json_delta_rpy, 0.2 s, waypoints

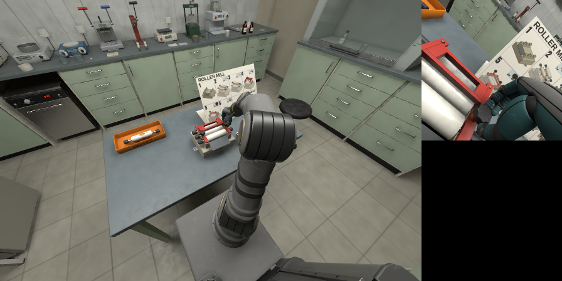R 446 -222 138, 0 0 -100, 100 -8 0, 24, tips 11 22 104, 17 61 106, 3 56 104. Base. Head -29 50. Camera 7 120 643, 56 -32 -76, -49 -87 0

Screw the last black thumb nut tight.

{"arm": {"position": {"x": 0.2, "y": -0.2, "z": 0.1}, "rotation": {"roll": 0.0, "pitch": 0.0, "yaw": 0.1}, "grip": 0.53, "thumb": {"thumb_x": 1.8, "thumb_y": -10.6, "thumb_z": 1.0}, "index": {"index_x": 0.0, "index_y": 5.9, "index_z": 0.0}, "middle": {"middle_x": 0.0, "middle_y": 10.2, "middle_z": 2.0}}, "base": {"forward": 0.0, "left": -0.1, "turn_left": 0.0}, "head": {"pan": 0.1, "tilt": -0.1}}
